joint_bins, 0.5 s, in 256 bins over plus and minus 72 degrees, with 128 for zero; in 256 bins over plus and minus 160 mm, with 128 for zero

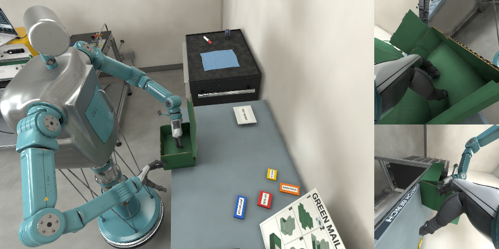R joints 22 68 -72 116 -98 -10 83, 368 -200 87, 80 14 -58, -8 99 13, 96, tips 15 -12 123, 21 106 124, 4 105 125. L joints 41 25 -63 80 70 -52 -50, 433 58 17, 7 0 -100, -9 100 -1, 44, tips 15 -15 124, 21 -72 125, 4 -76 125. Torso joints 435. Base. Camera 542 -791 988, -5 71 -70, 100 -3 -9

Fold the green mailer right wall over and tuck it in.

164 128 96 134 211 129 69 254 128 128 128 128 128 128 127 129 128 128 128 128 128 128 128 128 106 128 128 128 128 128 128 128 128 128 128 128 128 128
